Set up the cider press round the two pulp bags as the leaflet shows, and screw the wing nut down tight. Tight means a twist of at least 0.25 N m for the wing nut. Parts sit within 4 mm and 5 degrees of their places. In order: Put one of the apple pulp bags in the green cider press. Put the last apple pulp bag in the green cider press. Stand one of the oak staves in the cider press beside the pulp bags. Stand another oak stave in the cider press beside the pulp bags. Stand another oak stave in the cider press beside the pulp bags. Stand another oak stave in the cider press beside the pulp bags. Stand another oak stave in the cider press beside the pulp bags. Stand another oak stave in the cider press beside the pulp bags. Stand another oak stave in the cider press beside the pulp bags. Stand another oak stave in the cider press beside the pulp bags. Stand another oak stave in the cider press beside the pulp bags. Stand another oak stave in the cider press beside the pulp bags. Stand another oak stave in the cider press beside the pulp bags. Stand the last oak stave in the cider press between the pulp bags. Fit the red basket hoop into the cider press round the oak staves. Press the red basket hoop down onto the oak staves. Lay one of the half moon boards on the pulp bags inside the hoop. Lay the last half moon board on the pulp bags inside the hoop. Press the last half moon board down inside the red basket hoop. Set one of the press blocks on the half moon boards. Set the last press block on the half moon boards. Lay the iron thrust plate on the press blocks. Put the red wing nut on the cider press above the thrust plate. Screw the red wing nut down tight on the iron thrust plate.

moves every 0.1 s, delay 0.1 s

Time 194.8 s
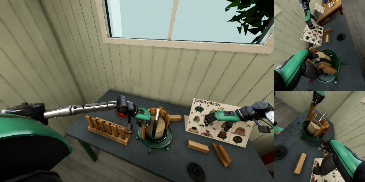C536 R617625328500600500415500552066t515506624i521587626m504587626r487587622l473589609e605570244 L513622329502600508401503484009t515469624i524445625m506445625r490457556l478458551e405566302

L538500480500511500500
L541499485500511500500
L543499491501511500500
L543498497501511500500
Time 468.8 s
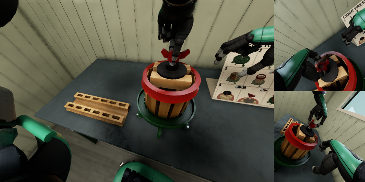C548 R571547312477595521430469564061t515509624i524584626m506585626r490540566l479539560e620542214 L526536318500600500470500404027t517476624i524433625m506435625r490458556l478458551e434491303

L499500499500519500500
L500501499500519500500
L499500500500519500500
L499500500500519500500
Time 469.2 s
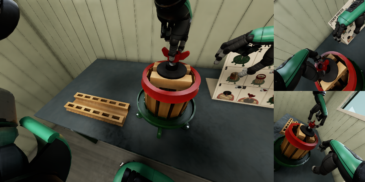C548 R571547312477595521430469564061t515509624i524584626m506585626r490540566l479539560e620542214 L526536318500600500444500417027t516475624i525433625m507434625r490458556l478458551e428496305

L499501500500519500500
L499500500499519500500
L499500500499518500500
L499501500500518500500
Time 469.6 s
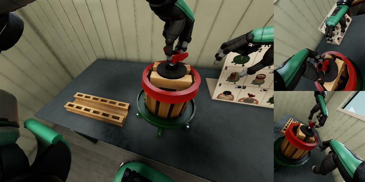C548 R571547312477595521430469564061t515509624i524584626m506585626r490540566l479539560e620542214 L526536318500600500423500436027t516475624i526433625m507434625r490458556l478458551e423502306

L499501499500519500500
L499500499500519500500
L499501500499519500500
L499501500499519500500
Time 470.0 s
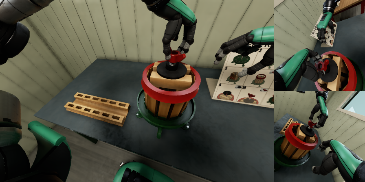C548 R571547312477595521430469564061t515509624i524584626m506585626r490540566l479539560e620542214 L526536318500600501408500461027t515475624i526433625m507434625r490458556l478458551e421506307

L499500500500519500500
L499500500500519500500
L499501500499519501500
L499501499499519501500
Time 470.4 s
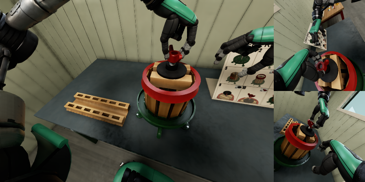C548 R571547312477595521430469564061t515509624i524584626m506585626r490540566l479539560e620542214 L526536318500600500400500492027t515475624i526433625m507434625r490458556l478458551e422512310

L499501499500519500500
L499501500500519500500
L499500500499519501500t503474491
L498500500499519501500
